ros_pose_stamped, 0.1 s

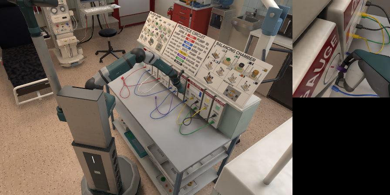R 510 -539 983, 72 4 -69, -55 -58 -60, 5, tips 15 33 104, 18 62 109, 6 45 63. Base. Camera -826 -526 1978, 75 16 -64, 21 -98 0
pose: {position: {x: 0.5096, y: -0.5386, z: 0.9829}, orientation: {x: -0.821, y: 0.415, z: -0.341, w: 0.194}}
gripper: {position: 0.0053}
thumb: {thumb_x: 0.0146, thumb_y: 0.0329, thumb_z: 0.1044}
index: {index_x: 0.0178, index_y: 0.0617, index_z: 0.1090}
middle: {middle_x: 0.0065, middle_y: 0.0447, middle_z: 0.0628}
base: {forward: 0.0000, left: 0.0000, turn_left: 0.000}

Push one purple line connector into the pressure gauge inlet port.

pose: {position: {x: 0.5089, y: -0.5372, z: 0.9833}, orientation: {x: -0.823, y: 0.413, z: -0.339, w: 0.193}}
gripper: {position: 0.0159}
thumb: {thumb_x: 0.0166, thumb_y: 0.0259, thumb_z: 0.1064}
index: {index_x: 0.0168, index_y: 0.0707, index_z: 0.1069}
middle: {middle_x: 0.0065, middle_y: 0.0427, middle_z: 0.0698}
base: {forward: -0.0002, left: 0.0000, turn_left: 0.000}
